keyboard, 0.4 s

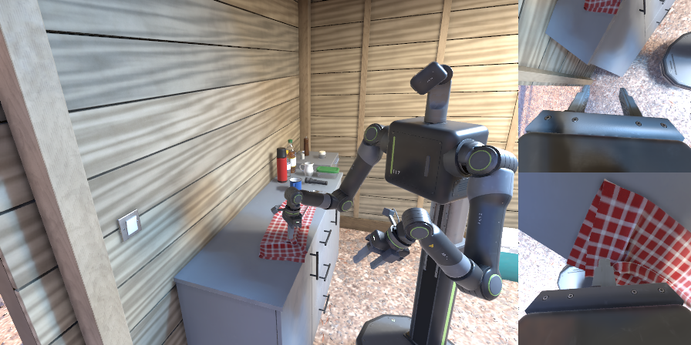R 100 744 1182, -9 99 3, -34 -6 94, 0. L 293 580 753, -48 81 34, 87 47 12, 55. Camera 830, -2 34 94, 100 6 0

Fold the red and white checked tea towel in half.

R> d24 f3 w1 k5 e28 j5 z40
